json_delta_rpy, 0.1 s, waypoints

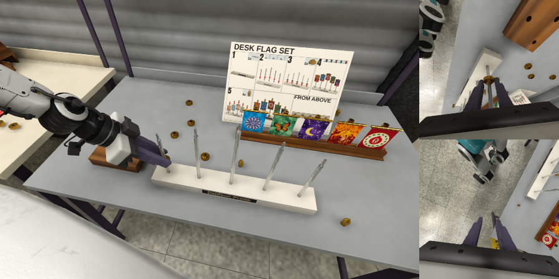R 300 -361 338, 0 1 -100, 87 50 0, 38. L 389 292 111, 43 -38 -82, 67 74 0, 31. Base. Head 25 48. Camera 142 33 557, 61 28 -74, 42 -91 0

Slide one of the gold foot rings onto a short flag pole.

{"right": {"position": {"x": 0.1, "y": 0.0, "z": 0.5}, "rotation": {"roll": -0.3, "pitch": -0.1, "yaw": 0.9}}, "left": {"position": {"x": 0.1, "y": 0.0, "z": -4.8}, "rotation": {"roll": 0.0, "pitch": 0.1, "yaw": -0.6}, "grip": 0.01}, "head": {"pan": -0.1, "tilt": -0.1}}
